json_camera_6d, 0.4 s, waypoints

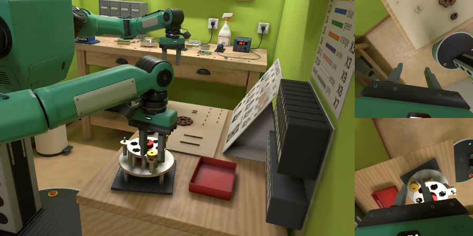R -64 89 742, -5 91 41, -92 -21 33, 37. L -29 -254 1353, -6 91 41, -84 17 -52, 60. Camera 503, 6 -91 -41
{"right": {"position": [-0.064, 0.089, 0.742], "rotation": [-0.389, 0.362, -0.847, -0.920, -0.206, 0.334], "gripper": 0.037}, "left": {"position": [-0.029, -0.254, 1.353], "rotation": [0.542, 0.374, -0.753, -0.838, 0.174, -0.517], "gripper": 0.060}}

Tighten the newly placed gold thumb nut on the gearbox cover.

{"right": {"position": [-0.064, 0.088, 0.743], "rotation": [-0.389, 0.365, -0.846, -0.920, -0.208, 0.333], "gripper": 0.029}, "left": {"position": [-0.029, -0.254, 1.353], "rotation": [0.542, 0.373, -0.753, -0.838, 0.173, -0.517], "gripper": 0.060}}
